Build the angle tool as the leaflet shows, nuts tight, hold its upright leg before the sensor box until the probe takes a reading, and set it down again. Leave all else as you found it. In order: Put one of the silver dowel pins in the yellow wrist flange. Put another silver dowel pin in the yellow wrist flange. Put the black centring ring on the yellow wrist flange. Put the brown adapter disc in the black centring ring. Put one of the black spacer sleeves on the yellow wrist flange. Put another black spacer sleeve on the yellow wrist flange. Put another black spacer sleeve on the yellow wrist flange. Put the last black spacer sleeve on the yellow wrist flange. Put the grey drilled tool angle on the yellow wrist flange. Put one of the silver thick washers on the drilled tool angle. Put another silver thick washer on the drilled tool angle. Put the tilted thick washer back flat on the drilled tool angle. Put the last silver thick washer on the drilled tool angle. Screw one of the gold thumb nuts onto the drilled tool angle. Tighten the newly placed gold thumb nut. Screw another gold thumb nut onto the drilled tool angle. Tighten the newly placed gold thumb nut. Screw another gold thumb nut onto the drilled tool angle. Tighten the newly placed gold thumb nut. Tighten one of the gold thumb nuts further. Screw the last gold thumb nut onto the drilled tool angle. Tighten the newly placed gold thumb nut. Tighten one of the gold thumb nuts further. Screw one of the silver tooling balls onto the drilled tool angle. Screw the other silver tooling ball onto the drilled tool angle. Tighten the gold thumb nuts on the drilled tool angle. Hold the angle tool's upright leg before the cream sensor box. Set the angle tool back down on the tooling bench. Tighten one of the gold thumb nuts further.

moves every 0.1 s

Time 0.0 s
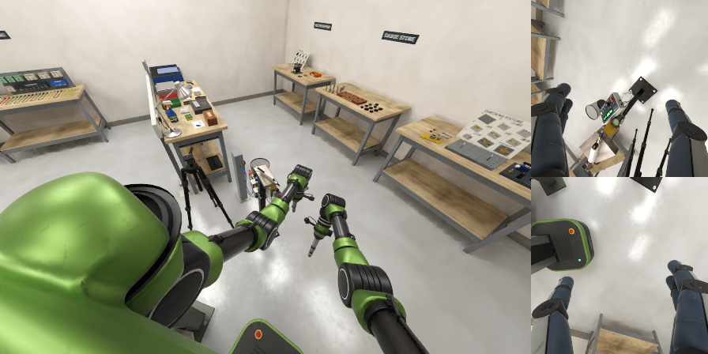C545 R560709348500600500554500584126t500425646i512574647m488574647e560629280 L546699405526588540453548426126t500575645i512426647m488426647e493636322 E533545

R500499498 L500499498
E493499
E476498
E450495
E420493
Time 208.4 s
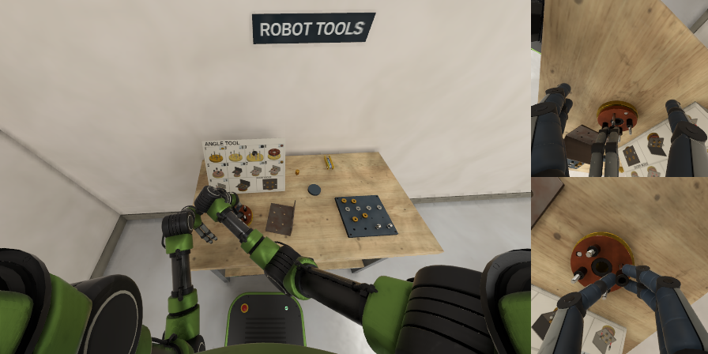C551 R461691344500600500428500431007t500488645i512512647m488512646e514643277 L433688330522597514449500586126t500575645i512426647m488426647e448657226 E500552

R501505499t500510496i500489495m500492497
Rt500512495i500488495m500491497
Ri500487495m500491496
hold
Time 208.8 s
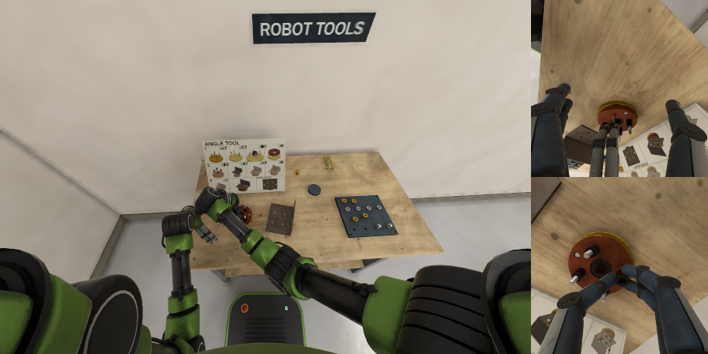C551 R461693344500600500428500431006t500488645i512512646m488512646e514643276 L433688329522597513449500586126t500575645i512426647m488426647e448657226 E500552

hold
hold
R502500498
R502502498
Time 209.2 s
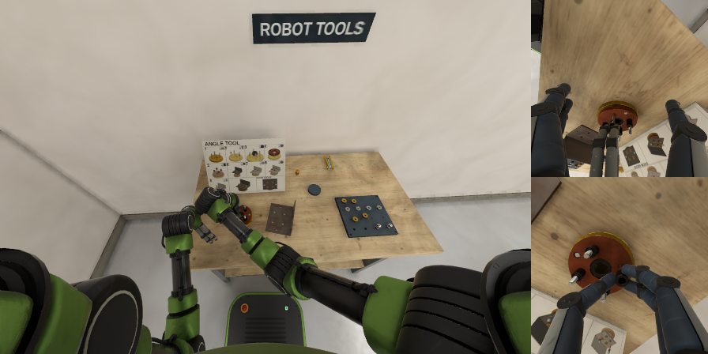C551 R461693344500600500428500431006t500488645i512512647m488512645e514643276 L433688329522597513449500586126t500575645i512426647m488426647e448657226 E500552

R502505498
R502508498
R502510498
R502511499
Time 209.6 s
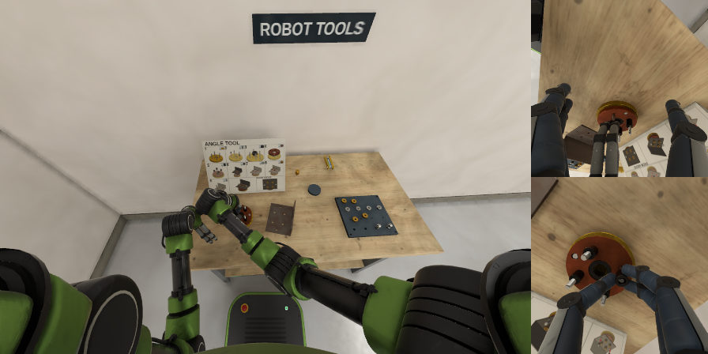C551 R461695344500600500428500431006t500488645i512512646m488512645e515643276 L433688329522597513449500586126t500575645i512426647m488426647e448657226 E500552

R502512499
R502512499
R502511499
R502510499
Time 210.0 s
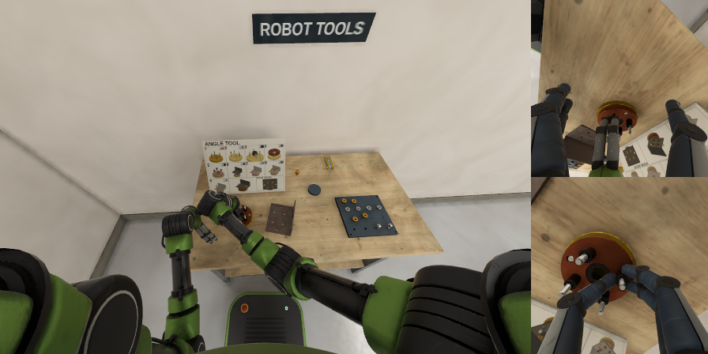C551 R461699344500600500428500431006t500488645i512512646m488512645e515643276 L433688329522597513449500586126t500575645i512426647m488426647e448657226 E500552

R502508499
R502506498
hold
hold
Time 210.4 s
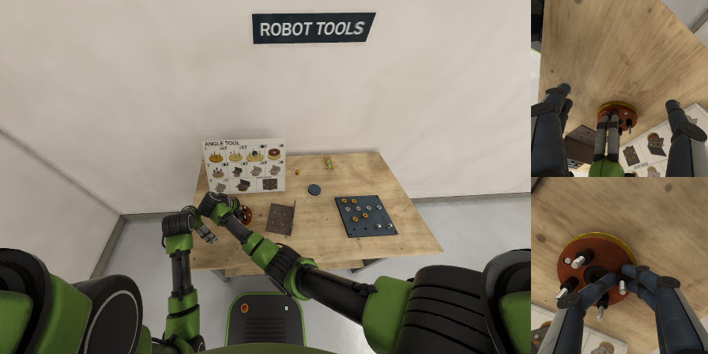C551 R461701344500600500428500431006t500488645i512512646m488512645e515643276 L433688329522597513449500586126t500575645i512426647m488426647e448657226 E500552

hold
hold
Rt500510496i500491496m500493498
Rt500503499i500497499m500498499
R501500499t500499500i500501500m500501500
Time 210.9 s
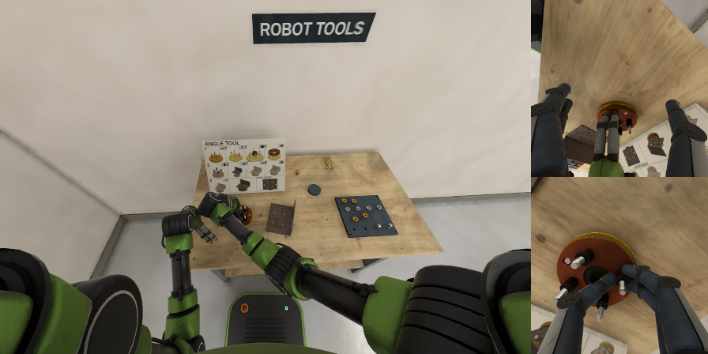C551 R461701344500600500428500431008t500488645i512512647m488513646e515643276 L433688329522597513449500586126t500575645i512426647m488426647e448657226 E500552

Rt500498500i500502500m500502500
Rt500497500i500503500m500503500
R501499499t500496500i500504500m500503500
Rt500493500i500506500m500507500
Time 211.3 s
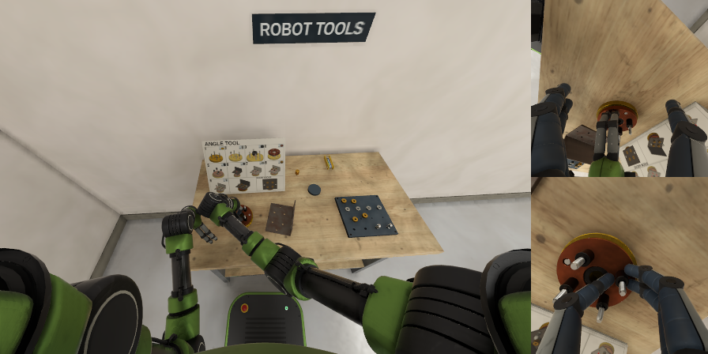C551 R461701344500600500428500431015t500484645i512516647m488516646e515643276 L433688329522597513449500586126t500575645i512426647m488426647e448657226 E500552

hold
Rm500503501
Rt500499500m500500501
hold
R500499499
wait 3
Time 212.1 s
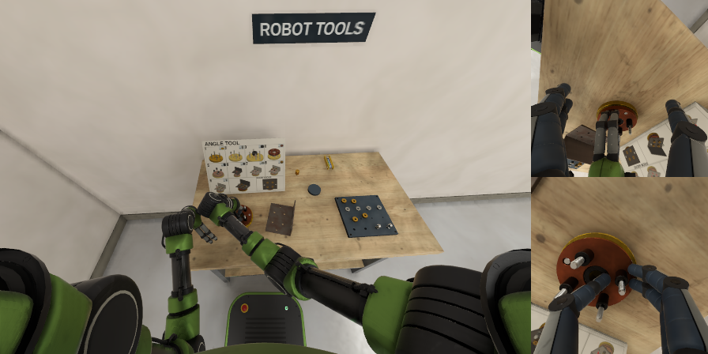C551 R460701344500600500428500431024t500479645i512520647m488520647e514643276 L433688329522597513449500586126t500575645i512426647m488426647e448657226 E500552

hold
R501498500 L501500499
R501496500
R501492500e499494501 Le500495499
R501489499e499490501 Le500490498
R501485499e499485501 Le501485497
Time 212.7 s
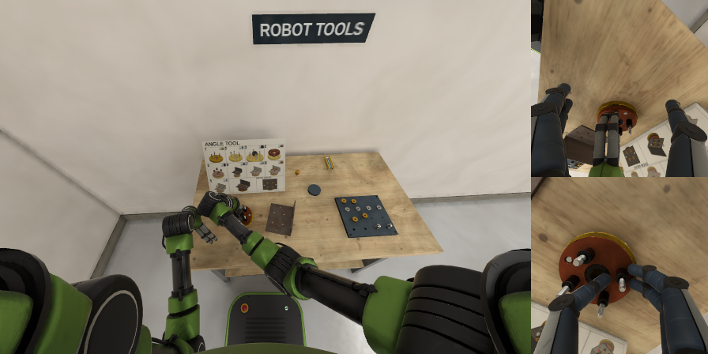C551 R460700344500600500428500431024t500479645i512520647m488520647e514643276 L433689329522597513449500586126t500575645i512426647m488426647e448657225 E500552

R501483499e499482500 Le501482496
R501480499e499479501 L501500499e501479496
R501477499e499477501 Le501476496
R501475499e499475501 Le501474496
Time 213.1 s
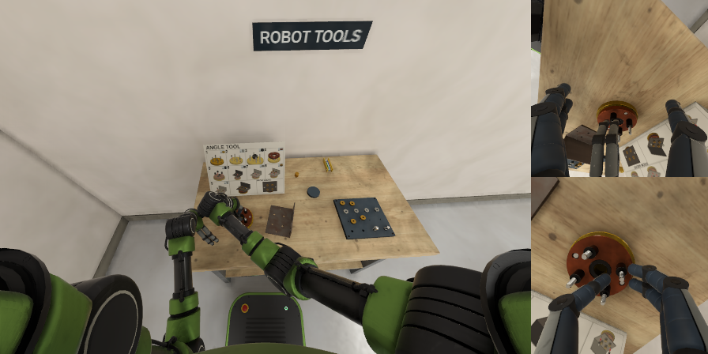C551 R460700344500600500428500431024t500479645i512520647m488520647e514643276 L433695330522597513449500586126t500575645i512426647m488426647e448657224 E500552

R501473499e499473500 Le501473496
R501472499e500472500 Le501472497
R501470499e499471500 Le501471497
R501469499e499471501 Le500471498
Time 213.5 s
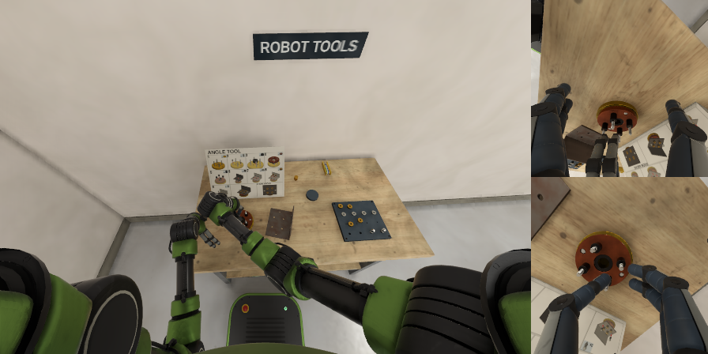C551 R460700344500600500428500431024t500479645i512520647m488520647e514643276 L433703330522597513449500586126t500575645i512426647m488426647e449656223 E500552

R501469499e499471501 Le500471499
R501469499e499471501 Le500471500
R501470499e499471501 Le500471501
R501471499e499471501 Le500471501
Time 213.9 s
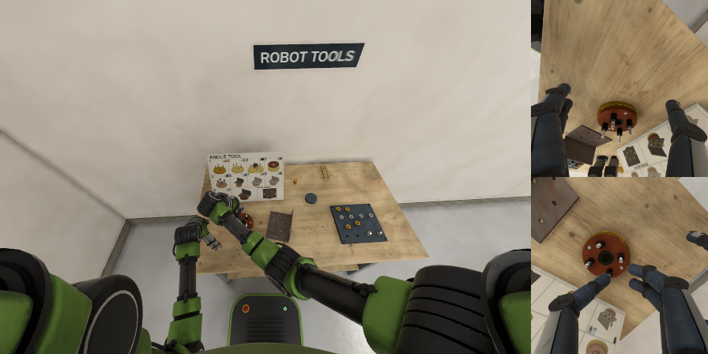C551 R460700344500600500428500431024t500479645i512520647m488520647e514643276 L433713329522597513449500586126t500575645i512426647m488426647e449656223 E500552

R501472499e499471501 Le500472502
R501474499e499471501 Le499473503
R501476499e499474501 Le499475503
R501479499e499478501 Le499479503
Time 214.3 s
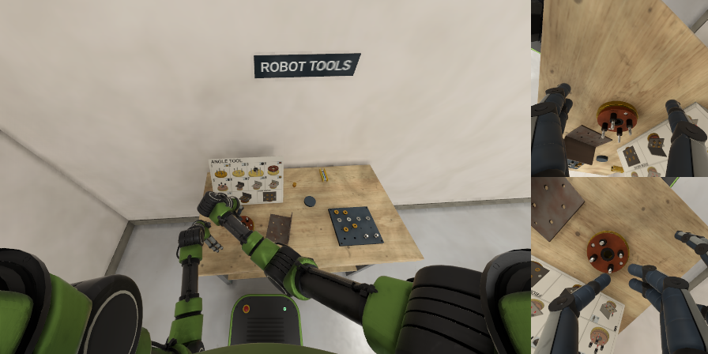C551 R460700344500600500428500431024t500479645i512520647m488520647e514643276 L433721330522597513449500586126t500575645i512426647m488426647e448657223 E500552

R501482499e500482500 L501498499e499483503
R501485499e500485500 Le500486502
R501488499
R501492499
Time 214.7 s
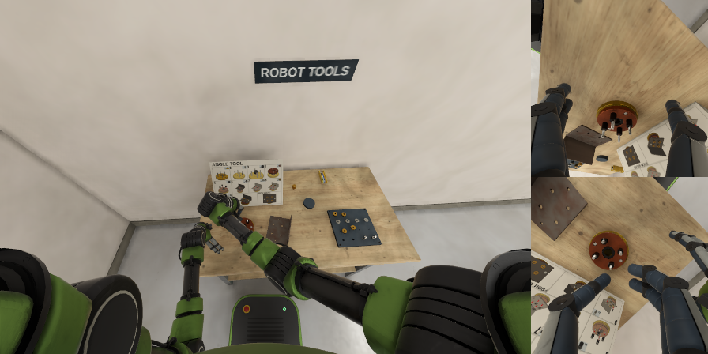C551 R460700344500600500428500431024t500479645i512520647m488520647e514643276 L433726330522597513449500586126t500575645i512426647m488426647e448657224 E500552

R501495499e499495501 Le500496501
hold
hold
hold
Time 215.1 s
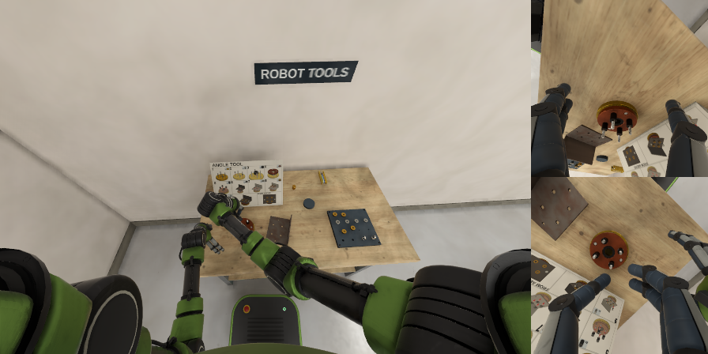C551 R460700344500600500428500431024t500479645i512520647m488520647e514643276 L433727329522597513449500586126t500575645i512426647m488426647e448657224 E500552

hold
R507500499500502501500t500497500i500503500m500503500
R514502499500504502500
R524506499499509503500
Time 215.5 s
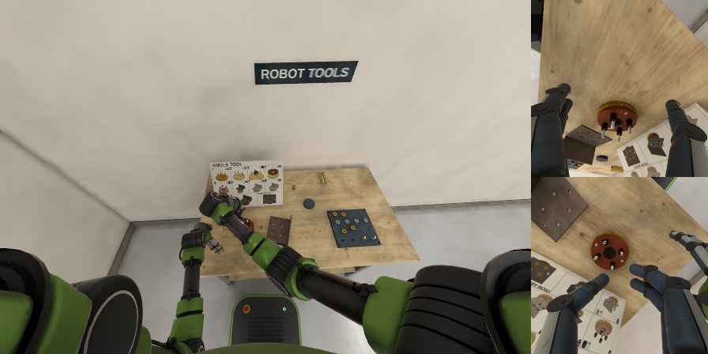C551 R463701344499600500426499432029t500477645i512522647m488522647e516644276 L433727329522597513449500586126t500575645i512426647m488426647e448657224 E500552

R533509499498513505500
R542510500498517507500
R547511500498519508500
R551511500498521509500
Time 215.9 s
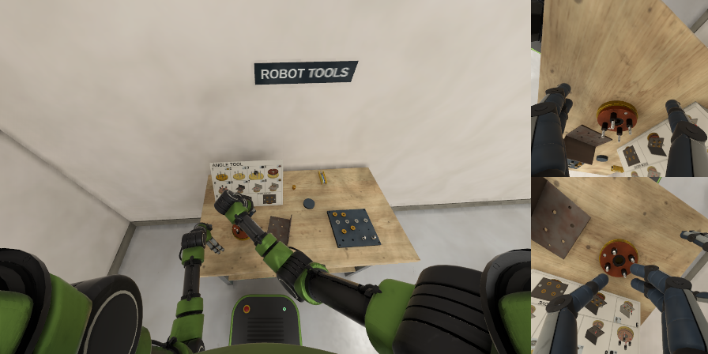C551 R475704344492600499416492447030t500476645i512523647m488523647e524648274 L433727329522597513449500586126t500575645i512426647m488426647e448657224 E500552

R552511500497521508500
R552511500497522508500
R551512499497522508500
R551513499498522509500
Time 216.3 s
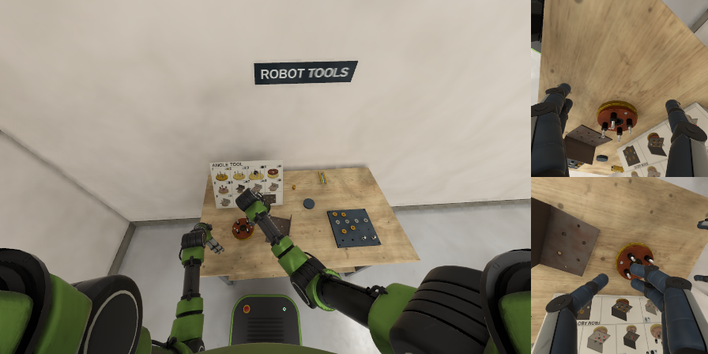C551 R490708344482598499407482468030t500476645i512523647m488523647e534652270 L433727329522597514449500586126t500575645i512426647m488426647e448657224 E500552

R552514498498522509500
R553513498498521509500
R553511499497521508500
R553509501497521508500
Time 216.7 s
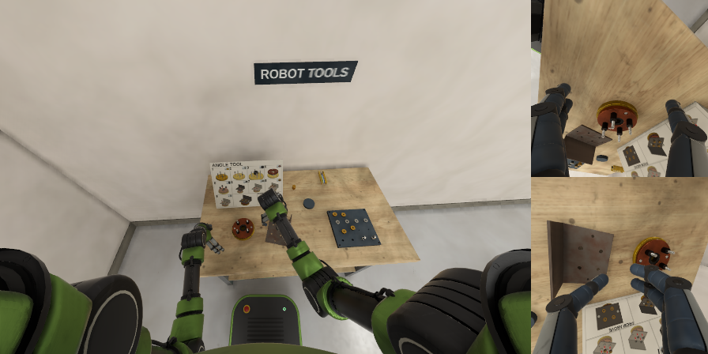C551 R506712345472596501404472491030t500476645i512523647m488523647e543655265 L433727330522597514449500586126t500575645i512426647m488426647e448657224 E500552

R552508502497522508500
R551509501498521508500
R548511500498520507500
R543516499499514505500
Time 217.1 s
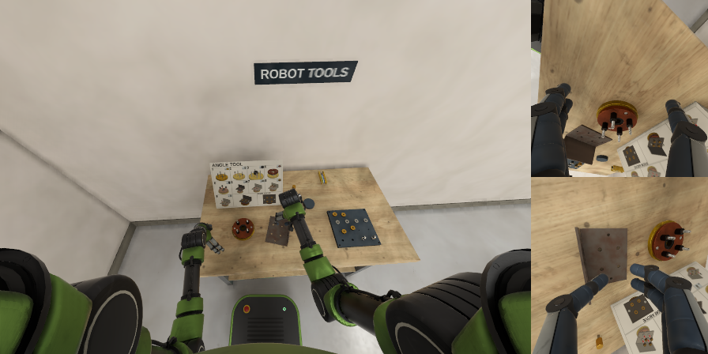C551 R522715345465593506408464514030t500476645i512523647m488523647e548657262 L433727330522597513449500586126t500575645i512426647m488426647e448657224 E500552

R536520500499509503500
R526523499
R518523499
R511519499
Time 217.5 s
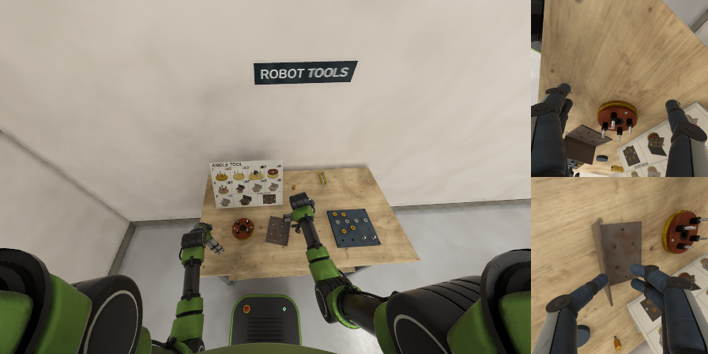C551 R530722346463593507409462519030t500476645i512523647m488523647e551657261 L433727330522597514449500586126t500575645i512426647m488426647e448657224 E500552

R508514500
R505508500
hold
R501501499
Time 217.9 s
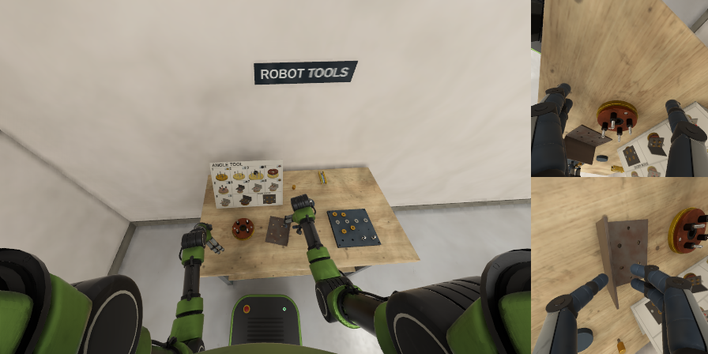C551 R532725346463593507409463519030t500476645i512523647m488523647e551657261 L433727330522597514449500586126t500575645i512426647m488426647e448657224 E500552

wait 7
R499499499
hold
hold
hold
hold
R501502499
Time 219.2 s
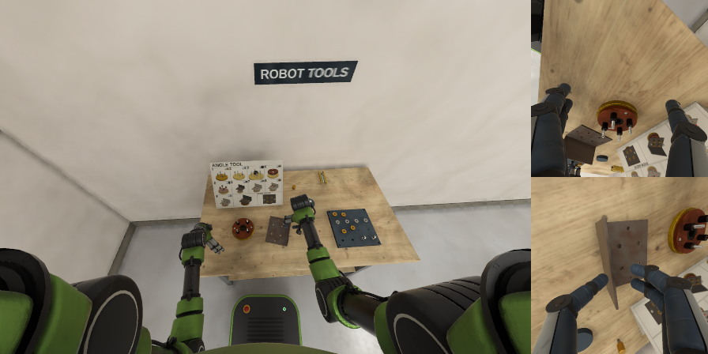C551 R531725346463593507409463519030t500476645i512523647m488523647e551657261 L433727330522597513449500586126t500575645i512426647m488426647e448657224 E500552

R501504499
R502510499
R502515499
R502520499
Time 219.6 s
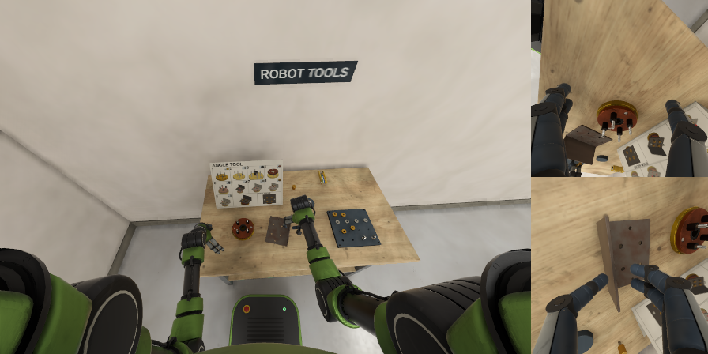C551 R532728346463593507409463519030t500476645i512523647m488523647e551657261 L433727330522597514449500586126t500575645i512426647m488426647e448657224 E500552

R501521500
R501521500
R501519500
R500515500
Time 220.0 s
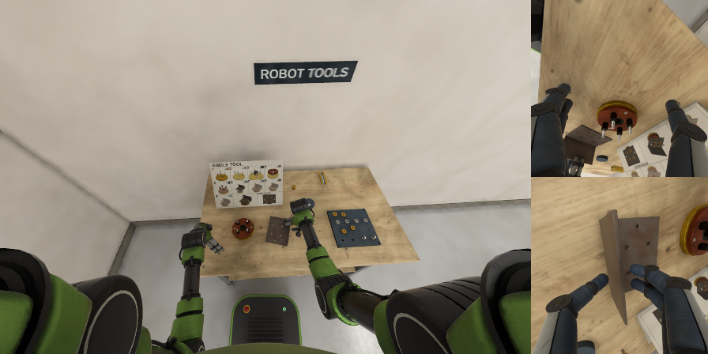C551 R532735346463593507409463519030t500476645i512523647m488523647e551657263 L433727330522597513449500586126t500575645i512426647m488426647e448657224 E500552

R500510500
hold
R500502499
hold
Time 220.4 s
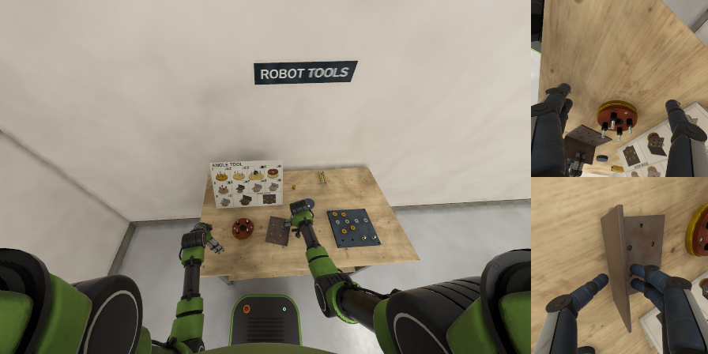C551 R532738346463593507409463519030t500476645i512523647m488523647e551656263 L433727330522597514449500586126t500575645i512426647m488426647e448657224 E500552

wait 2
Rt500505500i500495500m500494500
hold
Rt500505500i500495500m500494500
Rt500505500i500494500m500494500
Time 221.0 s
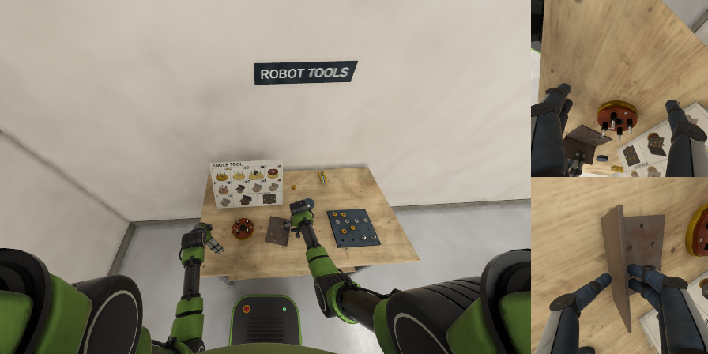C551 R532738346463593507409463519020t500481645i512519647m488518647e551657263 L433727330522597513449500586126t500575645i512426647m488426647e448657224 E500552

Rt500505500i500495500m500494500
Rt500505500i500494500m500494500
Rt500505500i500494500m500494500
Rt500505500i500494500m500494500
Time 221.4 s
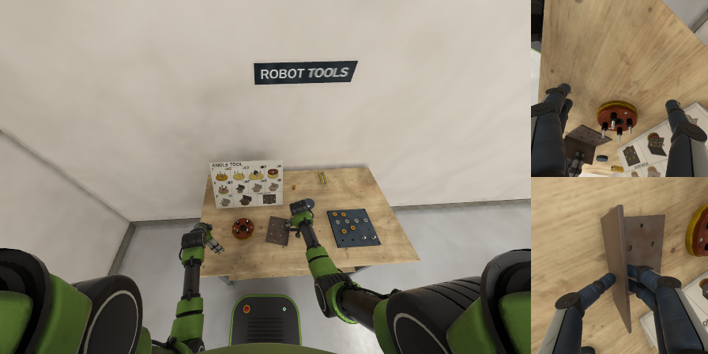C551 R532738346463593507409463519008t500487645i512512647m488511647e551657263 L433727330522597513449500586126t500575645i512426647m488426647e448657224 E500552

Rt500505500i500494500m500494500
Rt500499500i500494500m500495500
Rt500507497i500495498m500494497
Rt500520489i500486492m500484491
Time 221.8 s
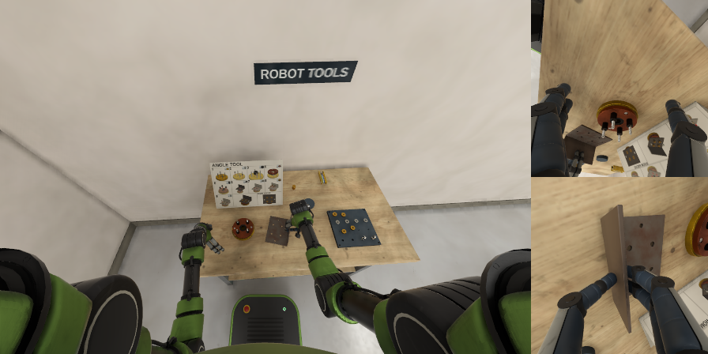C551 R532738346463593507409463519002t500489645i512507647m488507647e551656263 L433727330522597514449500586126t500575645i512426647m488426647e448657224 E500552

Rt500531480i500477486m500476485
Rt500532479i500475485m500474484
Rt500530480
Rt500529481
hold
hold
hold
R500497499
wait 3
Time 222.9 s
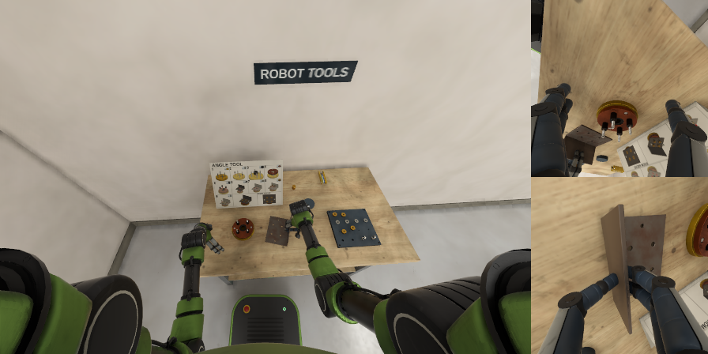C551 R532738346463593507409463519000t500491644i512507646m488507647e550656263 L433727329522597513449500586126t500575645i512426647m488426647e448657224 E500552

R500495500
R500494500
R499492500
R500491500
R500491499
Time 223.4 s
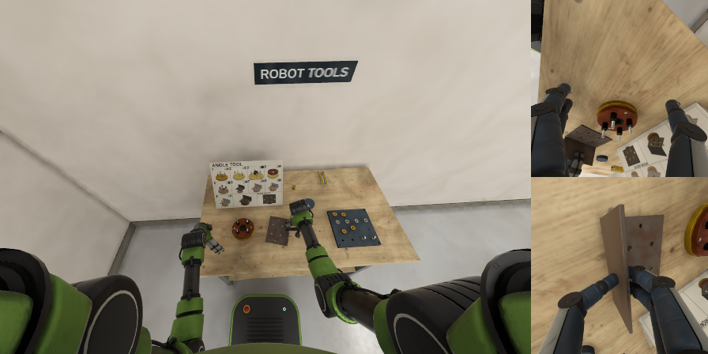C551 R532737346464593507409463519000t500491644i512507646m488507647e551656263 L433727329522597513449500586126t500575645i512426647m488426647e448657224 E500552

R501491499
R501491499
R501491499
R502490499t500528483i500475485m500473484
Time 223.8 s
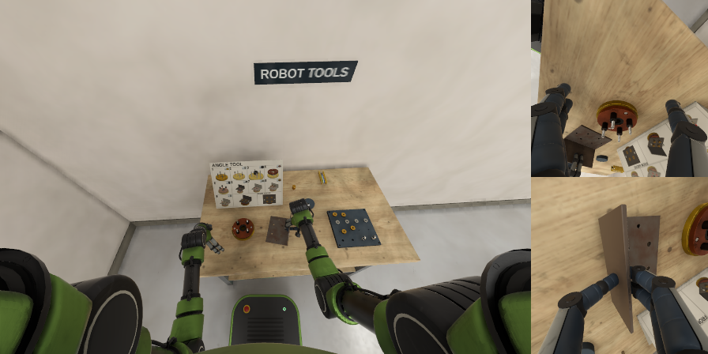C551 R532735346464593507409463519000t500491643i512507646m488507647e551657262 L433727329522597513449500586126t500575645i512426647m488426647e448657224 E500552

hold
hold
hold
hold
R500497499501500501500
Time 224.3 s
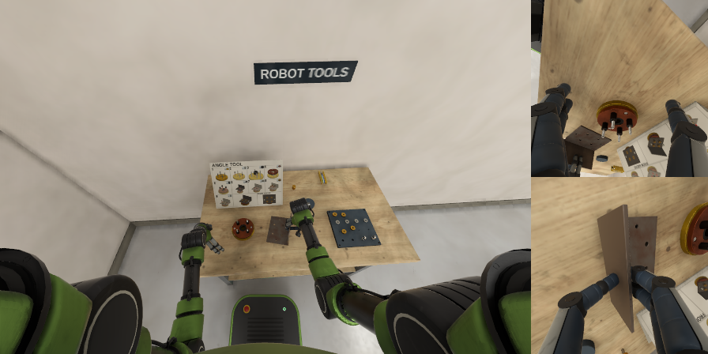C551 R532734346464593507409463519000t500491643i512507647m488507647e551657262 L433727329522597513449500586126t500575645i512426647m488426647e448657224 E500552

hold
R501496499501500502500
R501496498501500504500
R501496498502500508500i500474484m500472482
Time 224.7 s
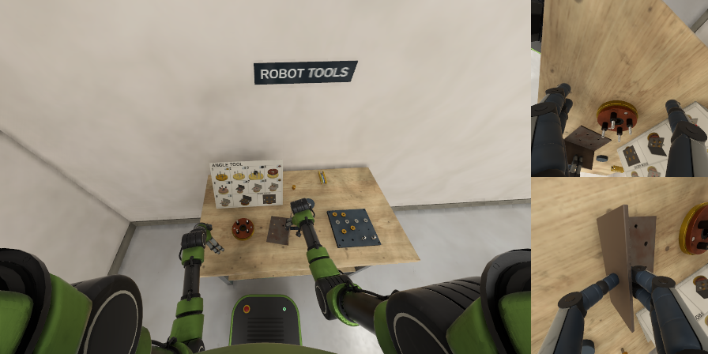C551 R532734346462592508410461519000t500491643i512507647m488507647e551657262 L433727329522597513449500586126t500575645i512426647m488426647e448657224 E500552

R502496498503500513500
R502496498504500517500
R502496498504500519500
R502495499504500518500
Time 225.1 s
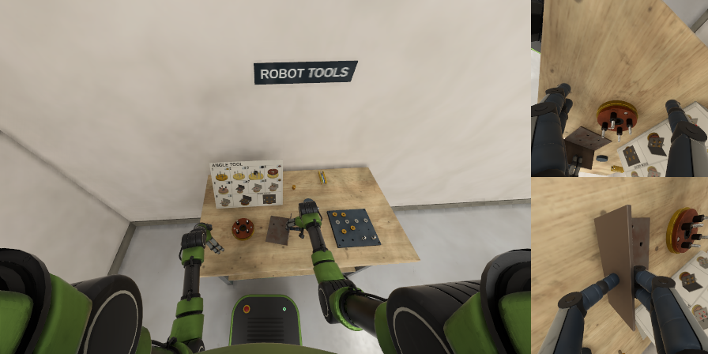C551 R532734346447584511417446517000t500491643i512508647m488508647e553657259 L433727329522597513449500586126t500575645i512426647m488426647e448657224 E500552

R501494499503500515500
R501495498503500511500t500527484i500472482
hold
R501496498
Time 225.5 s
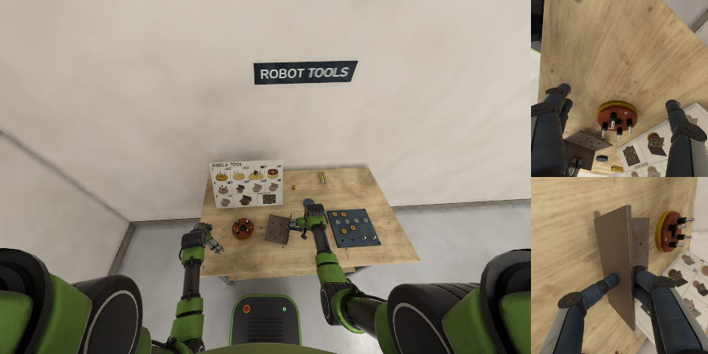C551 R532733346439578512423438516000t500491643i512508647m488508647e554658257 L433727329522597513449500586126t500575645i512426647m488426647e448657224 E500552

R501496499
hold
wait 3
R500493499500500501500 L498500500
R500489498t500527485m500470481 L496500501
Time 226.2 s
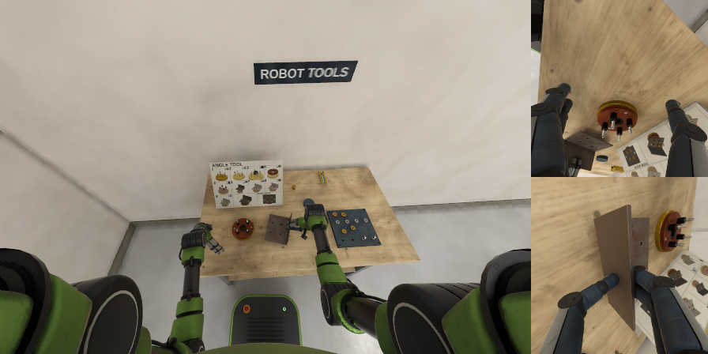C551 R532733346439578513423438516000t500491643i512508647m488508647e554658257 L433727329522597513449500586126t500575645i512426647m488426647e448657224 E500552

R499482499500501501500 L491499503
R499477498500501501500 L486498504
R498472498500502501500 L481498506
R498468498500502500500 L479499508
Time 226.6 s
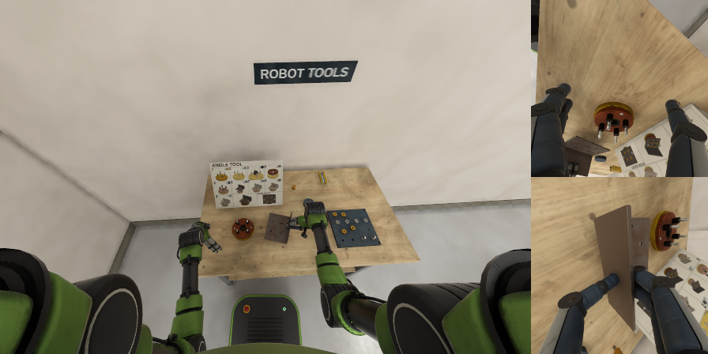C551 R532728346440579513423438517000t500491644i512508647m488508647e554658256 L429727331522597513449500586126t500575645i512426647m488426647e448657226 E500552

R497467498 L480499508
R497468498500502500500 L482499507
R498474498 L486499505
R499480498 L490500503
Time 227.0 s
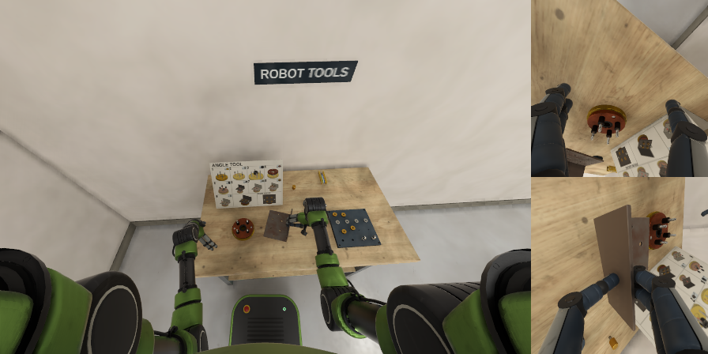C551 R531719345442580514422440519000t500491644i512508647m488508647e554658255 L423727333522597513449500586126t500575645i512426647m488426647e448658230 E500552

L494500501
R500492498t500526486i500471481m500470480
hold
hold
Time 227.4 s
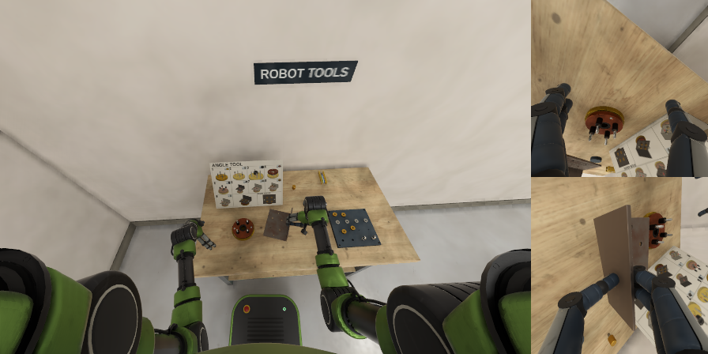C551 R530717345442580514422440519000t500491644i512508647m488508647e553658254 L422727334522597513449500586126t500575645i512426647m488426647e448658231 E500552

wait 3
R498496498500501502500
R495497497500503502500
R491497495500506501500
R488497493501508501500
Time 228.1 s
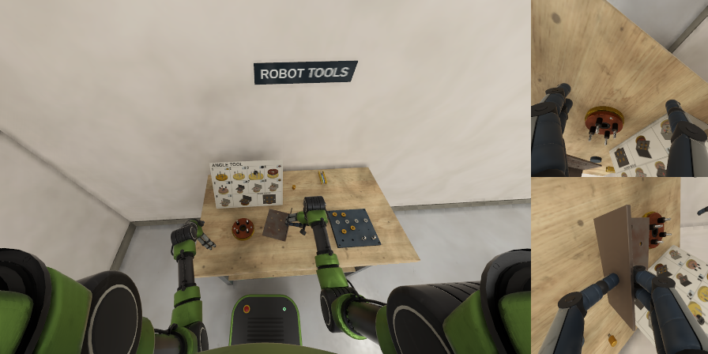C551 R529717345442580515423440521000t500491644i512508647m488508647e553658254 L422727334522597513449500586126t500575645i512426647m488426647e448658231 E500552

R484496492501511501500
R480496491501514502500
R476495489500516502500
R473495487500518502500t500525487i500471480m500469479
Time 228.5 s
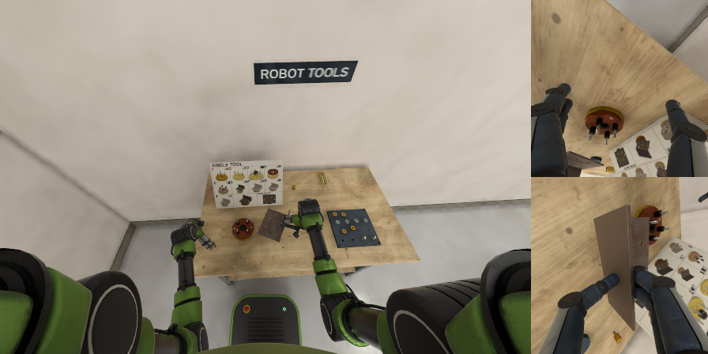C551 R523717343445580523426440532000t500491644i512508647m488508647e553658250 L422727334522597513449500586126t500575645i512426647m488426647e448658231 E500552

R472494487500519502500
R471495487501519502500
R471494488501519502500
R470494489501519501500
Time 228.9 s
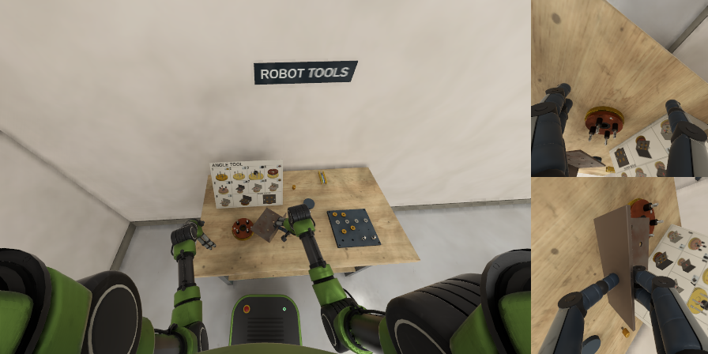C551 R515716340450580533433440545000t500491644i512508647m488507647e553659246 L422727334522597513449500586126t500575645i512426647m488426647e448658231 E500552

R469495489500519501500
R467494489501519502500
R467495489501519502500
R467495489501519502500
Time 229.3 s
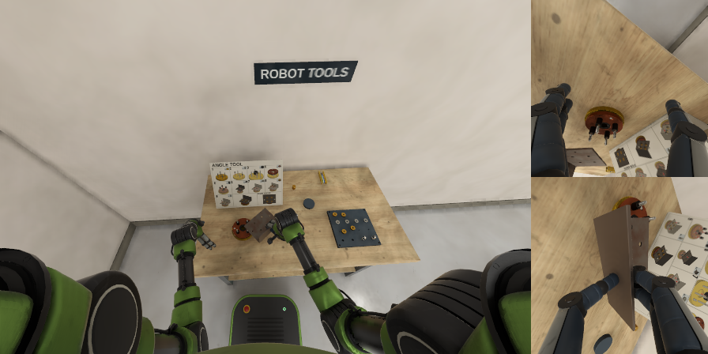C551 R505716337458581542444441558000t500491644i512508647m488507647e553659245 L422727334522597513449500586126t500575645i512426647m488426647e448658232 E500552

R467496491501520501500
R466496492501520501500
R465496493501520501500
R465497493501519501500
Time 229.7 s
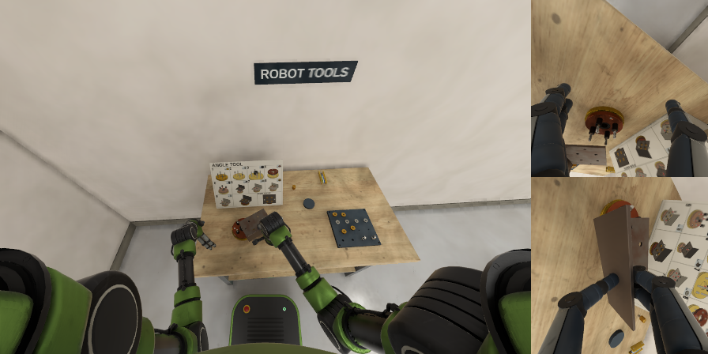C551 R493716335470581551459441570000t500491644i512508647m488507647e551659247 L422727334522597513449500586126t500575645i512426647m488426647e448658232 E500552

R465497493501519501500
R466498494501519501500
R468497494501518501500
R470497494502517501500
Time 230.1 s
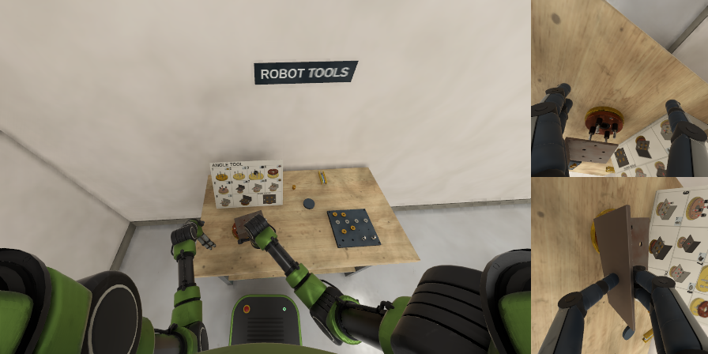C551 R483716334482581556475441577000t500491644i512508647m488507647e546658252 L422727334522597513449500586126t500575645i512426647m488426647e448658232 E500552

R472497494502515501500t500524488i500471480m500469478
R474497494502514501500
R476496496501512501500
R477496497501511501500
